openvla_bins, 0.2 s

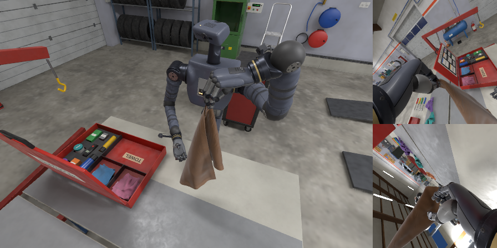R -39 163 971, 24 4 -97, 3 100 5, 35, tips 15 22 124, 21 72 126, 4 72 126, -12 72 122, -28 74 109. L 71 -71 527, -38 67 64, 92 31 22, 0, tips 15 -39 125, 17 -51 125, 4 -47 126, -13 -47 122, -28 -49 109. Base. Camera 982, 1 -74 -67

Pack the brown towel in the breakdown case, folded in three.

134 132 131 130 148 109 92 128 128 128 128 128 128 128 128 128 128 128 128 128 128 128 122 127 129 128 128 128 0 128 128 128 128 128 128 128 128 128 128 128 128 128 128 128 128 128 128
